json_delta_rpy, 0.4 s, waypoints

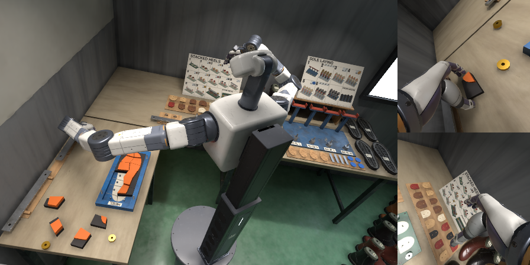R 538 -317 377, 0 0 -100, 100 0 0, 96, tips 15 -12 123, 21 106 124, 4 106 125, -13 107 122, -28 104 102. L 563 534 35, 0 -1 -100, -77 64 -1, 79, tips 15 0 125, 24 -93 126, 6 -94 125, -10 -40 66, -21 -40 59. Camera -471 631 1066, 57 -46 -68, -50 -85 16

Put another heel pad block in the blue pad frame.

{"right": {"position": {"x": 0.0, "y": 0.1, "z": 0.0}}, "left": {"position": {"x": 0.4, "y": 0.0, "z": -14.2}, "grip": 0.81, "thumb": {"thumb_x": 0.2, "thumb_y": 0.1, "thumb_z": 0.0}, "index": {"index_x": 0.0, "index_y": 0.4, "index_z": 0.0}, "middle": {"middle_x": -0.4, "middle_y": 0.6, "middle_z": 0.0}, "ring": {"ring_x": 0.0, "ring_y": 0.1, "ring_z": 0.0}, "little": {"little_x": 0.1, "little_y": 0.0, "little_z": 0.1}}}
